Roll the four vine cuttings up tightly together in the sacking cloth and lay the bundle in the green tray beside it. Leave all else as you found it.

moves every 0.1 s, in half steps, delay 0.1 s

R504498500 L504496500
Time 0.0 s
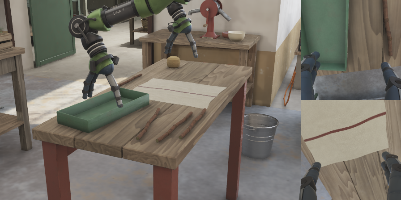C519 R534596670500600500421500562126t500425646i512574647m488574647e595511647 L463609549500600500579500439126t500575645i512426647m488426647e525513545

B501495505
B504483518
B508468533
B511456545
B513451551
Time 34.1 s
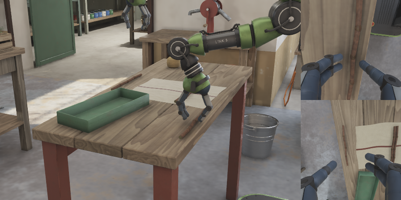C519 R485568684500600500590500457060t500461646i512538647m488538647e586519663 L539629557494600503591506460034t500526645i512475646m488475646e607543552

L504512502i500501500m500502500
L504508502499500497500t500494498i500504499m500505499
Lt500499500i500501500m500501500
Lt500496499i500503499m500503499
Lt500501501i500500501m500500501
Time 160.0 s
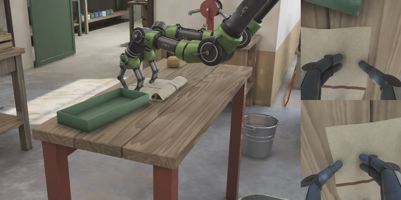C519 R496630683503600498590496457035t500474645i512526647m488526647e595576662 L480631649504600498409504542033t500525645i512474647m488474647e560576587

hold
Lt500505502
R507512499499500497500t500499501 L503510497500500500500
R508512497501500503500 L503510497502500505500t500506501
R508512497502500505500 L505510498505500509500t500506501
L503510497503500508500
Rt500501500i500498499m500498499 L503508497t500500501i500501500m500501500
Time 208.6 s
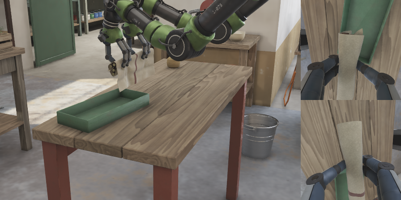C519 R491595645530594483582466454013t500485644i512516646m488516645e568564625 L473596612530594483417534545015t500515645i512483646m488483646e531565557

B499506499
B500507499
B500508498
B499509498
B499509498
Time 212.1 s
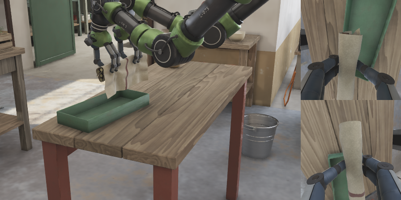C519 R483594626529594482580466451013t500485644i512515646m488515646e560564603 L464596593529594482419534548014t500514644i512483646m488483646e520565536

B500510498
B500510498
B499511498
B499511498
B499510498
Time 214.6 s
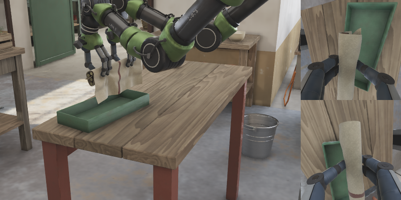C519 R478594613529594481579466449012t500486644i512515646m488515646e553564588 L457596581528594482420534550014t500514644i512483646m488483646e512565523

B499509498
B500497501
hold
hold
hold
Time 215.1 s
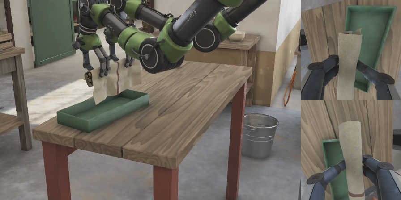C519 R478595613529594481579466449012t500486644i512515646m488515646e553564588 L458596581528594481420534550014t500514644i512483646m488483646e512565522

hold
hold
hold
hold
Li500507498
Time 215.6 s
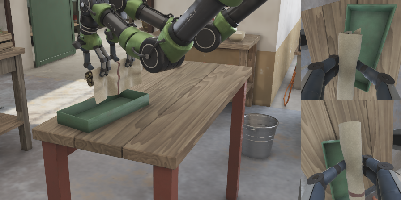C519 R477594612529594482579466449012t500486644i512515646m488515646e553564588 L457596580528594482420534550014t500514644i512484646m488483646e512565522

hold
hold
hold
hold
hold
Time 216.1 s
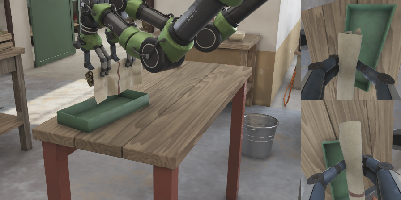C519 R477594612529594481579466449012t500486644i512515646m488515646e553564588 L457596581528594482420534550014t500514644i512484647m488483646e512565522

hold
hold
hold
hold
hold
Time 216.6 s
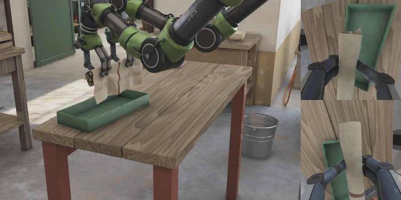C519 R477594612529594481579466449012t500486644i512515646m488515646e553564588 L457596581528594482420534550014t500514644i512484647m488483646e512565522

hold
hold
hold
hold
hold
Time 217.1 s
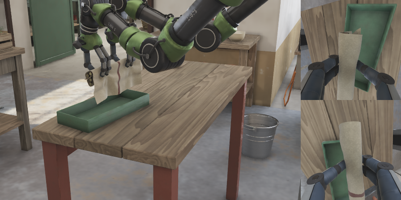C519 R477594612529594481579466449012t500486644i512515646m488515646e553564588 L457596581528594482420534550014t500514644i512484647m488483646e512565522

hold
hold
hold
hold
hold
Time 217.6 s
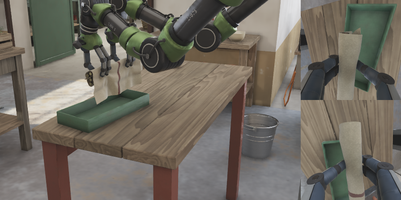C519 R477594612529594481579466449012t500486644i512515646m488515646e553564588 L457596581528594482420534550014t500514644i512484647m488483646e512565522

hold
hold
hold
hold
hold
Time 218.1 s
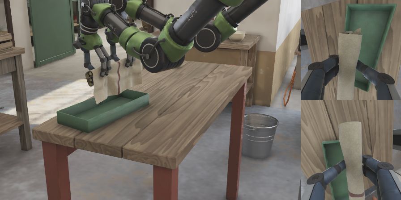C519 R477594612529594481579466449012t500486644i512515646m488515646e553564588 L457596581528594482420534550014t500514644i512484647m488483646e512565522

hold
hold
hold
hold
hold
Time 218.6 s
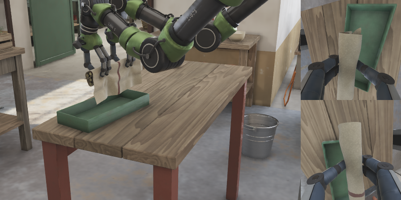C519 R477594612529594481579466449012t500486644i512515646m488515646e553564588 L457596581528594482420534550014t500514644i512484647m488483646e512565522

hold
hold
hold
hold
hold
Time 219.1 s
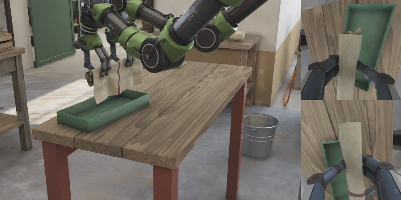C519 R477594612529594481579466449012t500486644i512515646m488515646e553564588 L457596581528594482420534550014t500514644i512484647m488483646e512565522

hold
hold
hold
hold
hold
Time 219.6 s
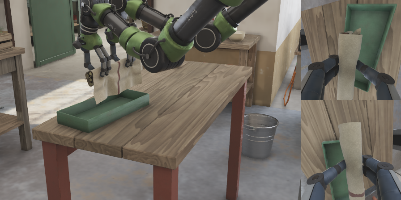C519 R477594612529594481579466449012t500486644i512515646m488515646e553564588 L457596581528594482420534550014t500514644i512484647m488483646e512565522

hold
hold
hold
hold
hold
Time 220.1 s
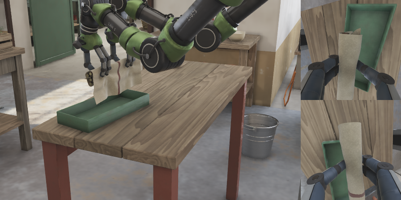C519 R477594612529594481579466449012t500486644i512515646m488515646e553564588 L457596581528594482420534550014t500514644i512484647m488483646e512565522

Lt500492497
hold
hold
hold
hold
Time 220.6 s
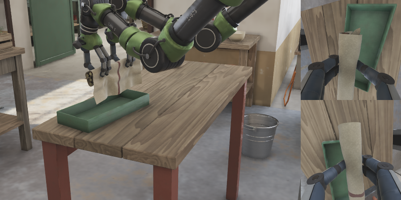C519 R477594612529594481579466449012t500486644i512515646m488515646e553564588 L457596581528594482420534550014t500514644i512484647m488483646e512565522

hold
hold
hold
hold
hold
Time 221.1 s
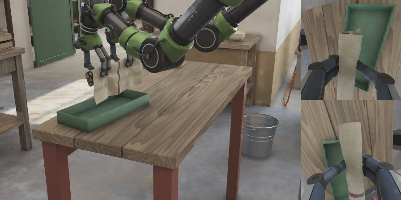C519 R477594612529594481579466449012t500486644i512515646m488515646e553564588 L457596581528594482420534550014t500514644i512484647m488483646e512565522

hold
hold
hold
hold
hold
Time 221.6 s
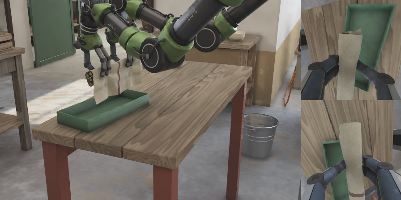C519 R477594612529594481579466449012t500486644i512515646m488515646e553564588 L457596581528594482420534550014t500514644i512484647m488483646e512565522

hold
hold
hold
hold
hold
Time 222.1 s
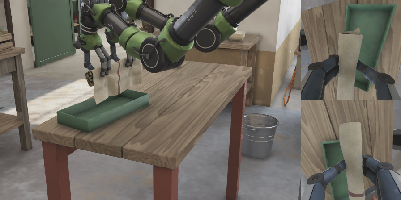C519 R477594612529594481579466449012t500486644i512515646m488515646e553564588 L457596581528594482420534550014t500514644i512484647m488483646e512565522

hold
hold
hold
hold
hold
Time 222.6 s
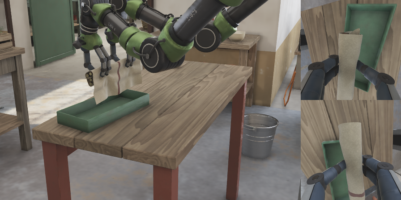C519 R477594612529594481579466449012t500486644i512515646m488515646e553564588 L457596581528594482420534550014t500514644i512484647m488483646e512565522

hold
hold
hold
hold
hold
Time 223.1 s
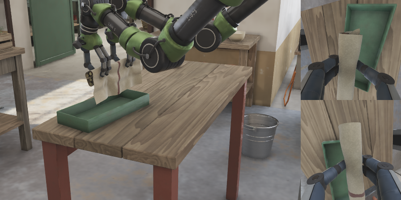C519 R477594612529594481579466449012t500486644i512515646m488515646e553564588 L457596581528594482420534550014t500514644i512484647m488483646e512565522

hold
hold
hold
hold
hold
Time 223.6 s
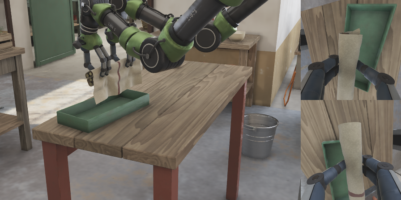C519 R477594612529594481579466449012t500486644i512515646m488515646e553564588 L457596581528594482420534550014t500514644i512484647m488483646e512565522

hold
hold
hold
hold
hold
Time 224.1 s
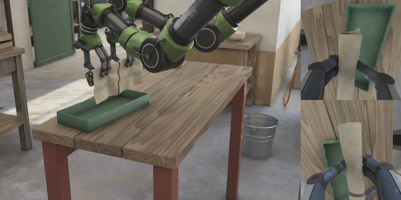C519 R477594612529594481579466449012t500486644i512515646m488515646e553564588 L457596581528594482420534550014t500514644i512484647m488483646e512565522

hold
hold
hold
hold
hold
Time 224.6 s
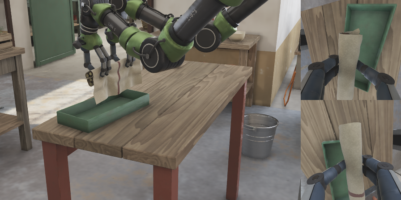C519 R477594612529594481579466449012t500486644i512515646m488515646e553564588 L457596581528594482420534550014t500514644i512484647m488483646e512565522

hold
hold
hold
hold
hold
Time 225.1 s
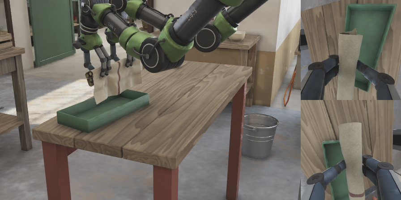C519 R477594612529594481579466449012t500486644i512515646m488515646e553564588 L457596581528594482420534550014t500514644i512484647m488483646e512565522

hold
hold
hold
hold
hold
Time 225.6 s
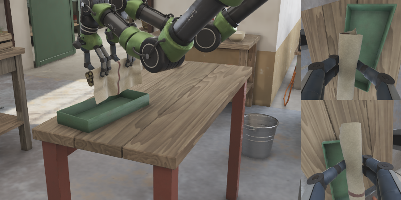C519 R477594612529594481579466449012t500486644i512515646m488515646e553564588 L457596581528594482420534550014t500514644i512484647m488483646e512565522

hold
hold
hold
hold
hold
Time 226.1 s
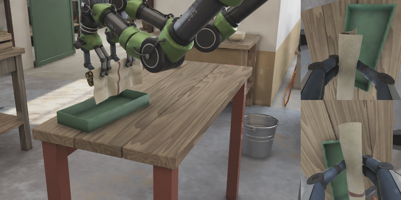C519 R477594612529594481579466449012t500486644i512515646m488515646e553564588 L457596581528594482420534550014t500514644i512484647m488483646e512565522

hold
hold
hold
hold
hold
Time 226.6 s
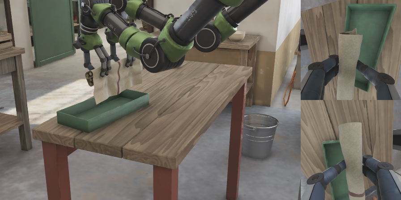C519 R477594612529594481579466449012t500486644i512515646m488515646e553564588 L457596581528594482420534550014t500514644i512484647m488483646e512565522

hold
hold
hold
hold
hold
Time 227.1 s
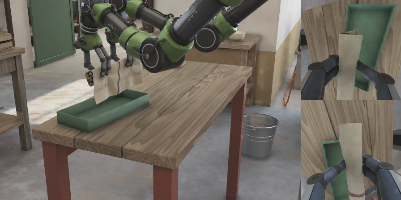C519 R477594612529594481579466449012t500486644i512515646m488515646e553564588 L457596581528594482420534550014t500514644i512484647m488483646e512565522

hold
hold
hold
hold
R496498494 L496498494
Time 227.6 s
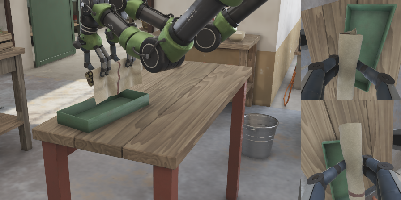C519 R477594612529594481579466449012t500486644i512515646m488515646e553564588 L457596581528594482420534550014t500514644i512484647m488483646e512565522

R490498489 L488498488
R482498481 L479498482
R476498476 L472498479500498500500
R472498474500502500500 L467500476
R468496475 L465500476500498500500
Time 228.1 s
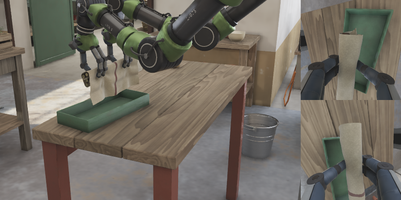C519 R473594609529594481579465449012t500486644i512515646m488515646e550562587 L452596577529594482420534549014t500514644i512484647m488482646e510564521

R468498475 L464500477500498500500
R470500478 L466500478
R473500482502502501500 L470500480500496500500
R477500483 L474500484
R479502488 L477500488
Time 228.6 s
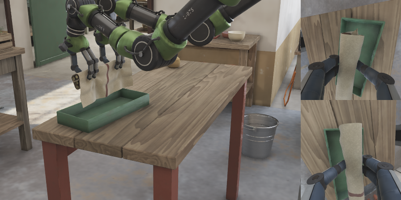C519 R467595605529594481578465448012t500486644i512515646m488515646e546557585 L446596573529594482419534548014t500514644i512484647m488482646e506562520

R482502492499502502500 L479500493
R486506498 L483502499500498500500
R488508503500502500500 L488504503
R490514507 L489512506
R492522508499500497500 L490522507
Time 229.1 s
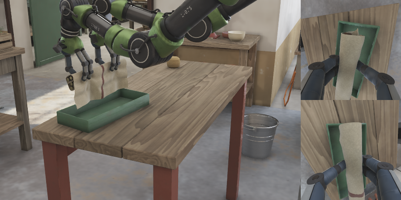C519 R463597605529594481578465447012t500486644i512515646m488515646e544554585 L442598573530594482419535547014t500514644i512484647m488482647e504560520

R495530506 L492528508498500499500
R496532505497500497500 L493530506499500497500
R498530505 L496530505499500497500
R498526504 L499528502
R499522502 L500524500498498499500
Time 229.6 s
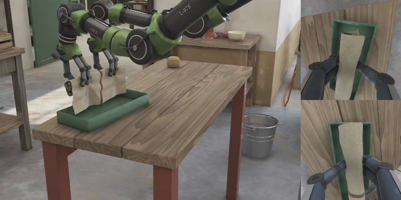C519 R462603606531593480577463448012t500486644i512515646m488515646e542551586 L440604575531593481420537547014t500514644i512484647m488482646e503558521

R500516500500500500500 L500518500
L500510500500500500500
hold
hold
hold
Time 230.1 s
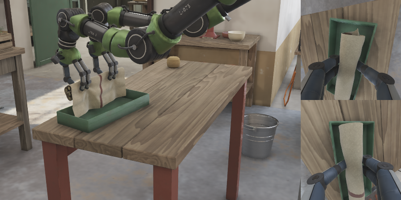C519 R461605606531593479577463448012t500486644i512515646m488515646e541550586 L440607575532593481420537547014t500514644i512484647m488482647e502558521

hold
hold
hold
R504498500 L504496500
R506496501
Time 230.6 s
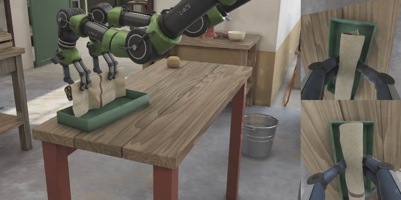C519 R461605606531593480577463448012t500486644i512515646m488515646e542551586 L440607575532593481420537547014t500514644i512484647m488482647e502558521

hold
hold
hold
hold
hold
